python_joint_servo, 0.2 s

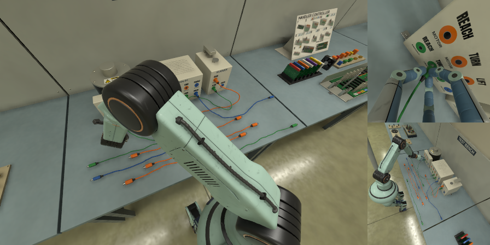R joints -39 44 101 63 -39 25, 579 321 63, 82 -1 -57, 28 -87 41, 9, tips 0 -14 146, 7 4 144, -13 8 147. Torso joints 280. Base. Head -22 55. Camera 39 183 670, 53 -21 -82, -38 -93 0
arm.servo_j([-0.676, 0.762, 1.762, 1.091, -0.689, 0.432])
arm.gripper.move(0.009)
arm.move_thumb(0.000, -0.014, 0.146)
arm.move_index(0.007, 0.004, 0.144)
arm.move_middle(-0.013, 0.008, 0.147)
torso.move(0.280)
base.move(0.000, 0.000, 0.000)
head.move(-0.385, 0.961)

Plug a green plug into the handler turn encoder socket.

arm.servo_j([-0.675, 0.767, 1.760, 1.087, -0.690, 0.437])
arm.gripper.move(0.000)
arm.move_thumb(0.000, -0.011, 0.145)
arm.move_middle(-0.009, 0.003, 0.145)
